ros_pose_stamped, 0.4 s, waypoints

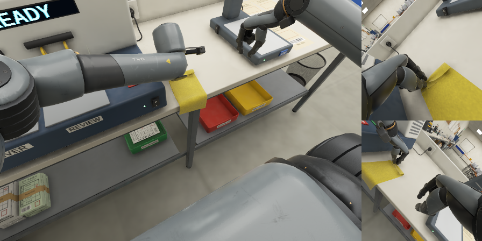R 469 -468 917, -1 0 -100, 97 26 -1, 4, tips 17 32 124, 25 61 125, 6 44 75, -13 40 67. L 592 -254 820, 0 -1 -100, -95 30 -1, 0, tips 16 -38 124, 24 -52 125, 6 -49 124, -13 -41 58. Head -28 56. Camera 113 -34 1273, 50 -26 -83, -47 -88 0
right_pose: {position: {x: 0.4687, y: -0.4677, z: 0.9169}, orientation: {x: -0.608, y: -0.794, z: 0.002, w: 0.003}}
right_gripper: {position: 0.0038}
right_thumb: {thumb_x: 0.0170, thumb_y: 0.0319, thumb_z: 0.1237}
right_index: {index_x: 0.0247, index_y: 0.0606, index_z: 0.1251}
right_middle: {middle_x: 0.0056, middle_y: 0.0438, middle_z: 0.0750}
right_ring: {ring_x: -0.0131, ring_y: 0.0402, ring_z: 0.0672}
left_pose: {position: {x: 0.5920, y: -0.2535, z: 0.8195}, orientation: {x: 0.590, y: -0.807, z: 0.006, w: 0.002}}
left_gripper: {position: 0.0000}
left_thumb: {thumb_x: 0.0161, thumb_y: -0.0384, thumb_z: 0.1245}
left_index: {index_x: 0.0239, index_y: -0.0518, index_z: 0.1253}
left_middle: {middle_x: 0.0056, middle_y: -0.0493, middle_z: 0.1242}
left_ring: {ring_x: -0.0134, ring_y: -0.0412, ring_z: 0.0579}
head: {pan: -0.489, tilt: 0.976}

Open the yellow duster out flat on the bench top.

right_pose: {position: {x: 0.4688, y: -0.4678, z: 0.9168}, orientation: {x: -0.608, y: -0.794, z: 0.002, w: 0.003}}
right_gripper: {position: 0.0039}
right_thumb: {thumb_x: 0.0167, thumb_y: 0.0314, thumb_z: 0.1235}
right_index: {index_x: 0.0247, index_y: 0.0610, index_z: 0.1254}
right_middle: {middle_x: 0.0056, middle_y: 0.0438, middle_z: 0.0753}
right_ring: {ring_x: -0.0130, ring_y: 0.0404, ring_z: 0.0666}
left_pose: {position: {x: 0.5933, y: -0.2537, z: 0.8216}, orientation: {x: 0.590, y: -0.807, z: 0.006, w: 0.002}}
left_gripper: {position: 0.0003}
left_thumb: {thumb_x: 0.0191, thumb_y: -0.0613, thumb_z: 0.1157}
left_index: {index_x: 0.0228, index_y: -0.0371, index_z: 0.1191}
left_middle: {middle_x: 0.0056, middle_y: -0.0410, middle_z: 0.1196}
left_ring: {ring_x: -0.0134, ring_y: -0.0424, ring_z: 0.0565}
head: {pan: -0.487, tilt: 0.975}
